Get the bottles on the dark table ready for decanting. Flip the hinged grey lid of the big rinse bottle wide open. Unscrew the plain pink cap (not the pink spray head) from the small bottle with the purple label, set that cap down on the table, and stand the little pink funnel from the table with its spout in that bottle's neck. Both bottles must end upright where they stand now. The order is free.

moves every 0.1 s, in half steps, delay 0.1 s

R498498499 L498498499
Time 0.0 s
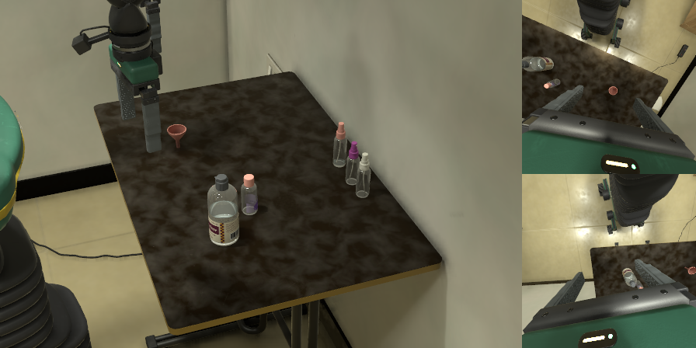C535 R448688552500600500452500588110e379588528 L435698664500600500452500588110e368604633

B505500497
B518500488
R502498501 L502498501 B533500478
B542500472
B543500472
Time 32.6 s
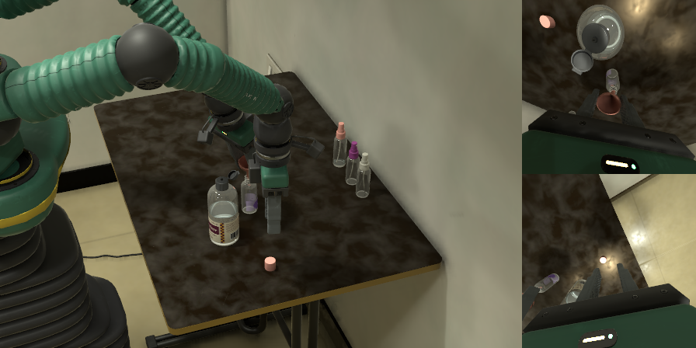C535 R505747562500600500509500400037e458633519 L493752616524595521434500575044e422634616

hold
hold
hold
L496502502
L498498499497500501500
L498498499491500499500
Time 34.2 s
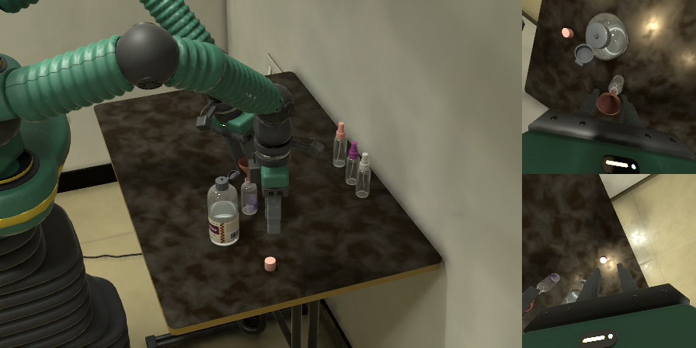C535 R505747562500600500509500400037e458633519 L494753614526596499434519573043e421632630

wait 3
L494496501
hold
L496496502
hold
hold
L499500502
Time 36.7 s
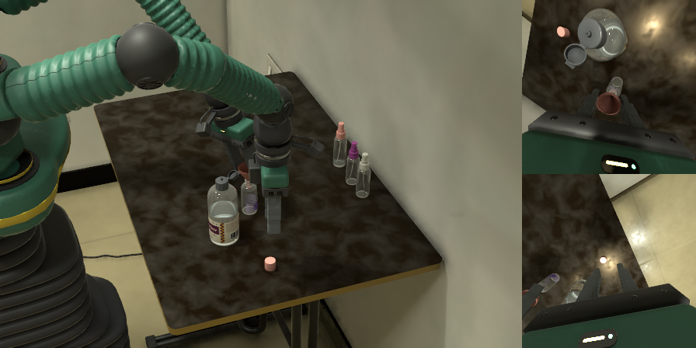C535 R505747562500600500509500400037e458633519 L493756615526596499434518573052e422634630

hold
L494486501
L490468501
L486450500
L483440501
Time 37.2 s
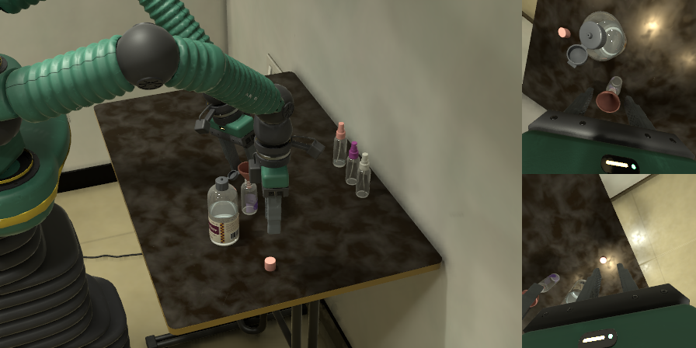C535 R505747562499600500509500400037e458633519 L492754615526596499434519573068e421632630

L483434503
L484428502
L487430501
L489442502
L493462500
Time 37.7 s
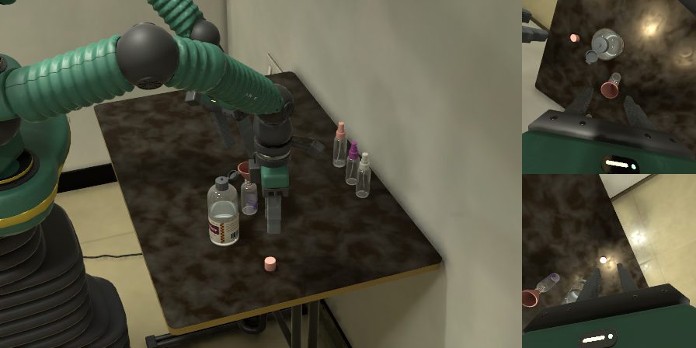C535 R505747562499600500509500400037e458633519 L489737615527596499434519573068e413619631

hold
hold
L497498501
hold
hold
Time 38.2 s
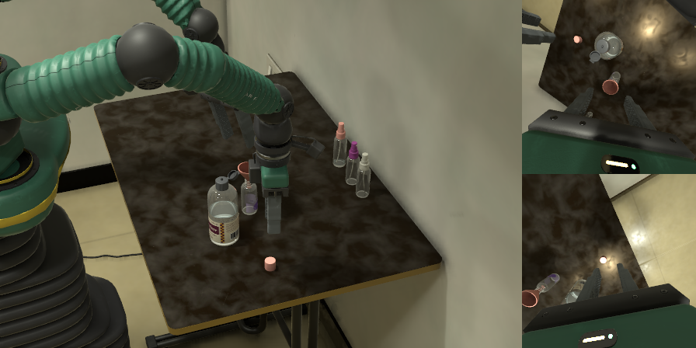C535 R505747562499600500509500400037e458633519 L488732615526596499434518573068e411617632

hold
hold
hold
hold
hold
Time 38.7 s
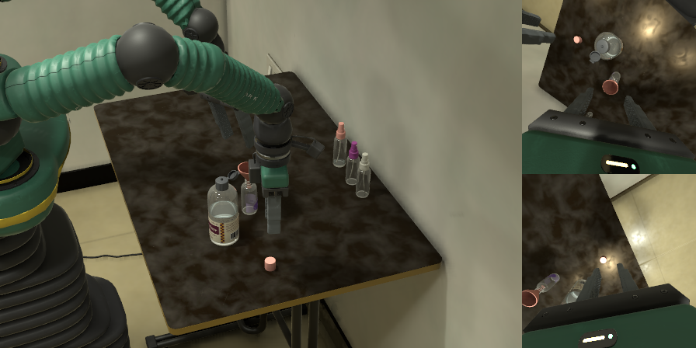C535 R505747562500600500509500400037e458633519 L488732615526596499434518573068e411617632

hold
hold
hold
hold
hold
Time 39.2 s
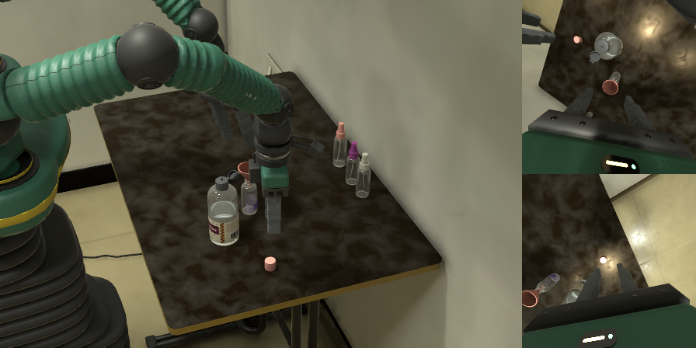C535 R505747562500600500509500400037e458633519 L488732615526596499434518573068e411617632

done
